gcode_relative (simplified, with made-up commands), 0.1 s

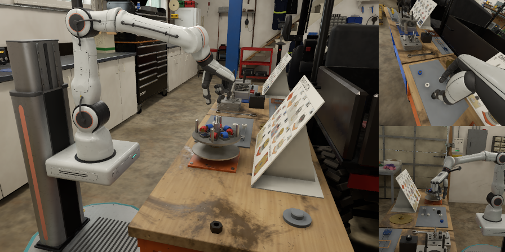R 536 181 136, -12 16 -98, 77 63 1, 14, tips 21 41 177, 22 91 178, 9 62 105, -14 57 94, -30 55 85. Base. Camera 718 -954 419, -23 91 -33, 97 25 1

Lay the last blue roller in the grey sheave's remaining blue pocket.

G91 G1 X-0.5 Y18.6 Z-7.5 A2.4 B2.1 C-0.1 S13.9
